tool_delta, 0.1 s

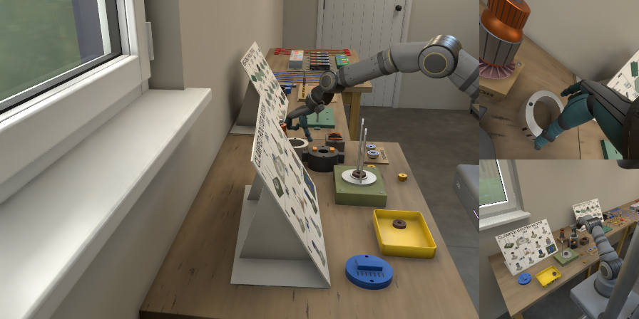R 176 519 1356, 0 100 0, -86 0 51, 60, tips 13 -10 103, 13 89 104, 5 37 63. Base. Camera 575, 0 40 91, 100 1 0

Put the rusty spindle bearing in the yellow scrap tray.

R502498487500500500486t500509500i500486494m501500500 B500500500
